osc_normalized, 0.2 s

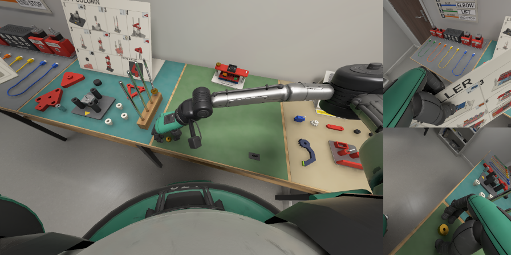R 317 57 868, 1 5 -100, 9 99 5, 37, tips 15 20 124, 24 73 126, 6 73 125, -10 41 66, -21 39 60. L 344 626 1323, 7 -27 -96, -79 -60 11, 0, tips 15 -35 124, 21 -48 125, 4 -47 124, -12 -45 121, -27 -48 109. Base. Head -6 56. Camera 108 -7 1315, 49 -6 -87, -10 -99 1

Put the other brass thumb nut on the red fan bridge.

[0.000, 0.000, 0.000, 0.000, 0.000, 0.000, 0.22, 0.000, 0.000, 0.000, 0.000, 0.000, 0.000, 0.000, 0.000, 0.000, 0.000, 0.000, 0.000, 0.000, 0.000, 0.000, 0.000, 0.000, 0.000, 0.000, 0.000, 0.000, 0.99, 0.000, 0.000, 0.000, 0.000, 0.000, 0.000, 0.000, 0.000, 0.000, 0.000, 0.000, 0.000, 0.000, 0.000, 0.000, 0.000, 0.000, 0.000, 0.000, 0.000]
